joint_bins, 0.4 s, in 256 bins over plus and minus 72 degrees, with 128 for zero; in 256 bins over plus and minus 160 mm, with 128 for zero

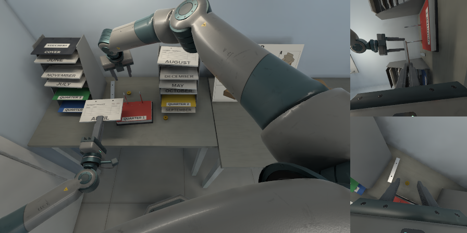R joints 91 -2 -120 54 -91 53 -122, 817 34 143, 37 2 -93, 6 -100 1, 61. L joints 20 45 -71 115 -64 -54 13, 590 169 121, 97 -24 -1, -1 0 -100, 6. Torso joints 743. Base. Camera 123 -20 716, 53 -18 -83, -31 -95 0

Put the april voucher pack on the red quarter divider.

128 128 128 128 128 128 128 121 131 114 126 125 133 123 115 0 126 128 128 128
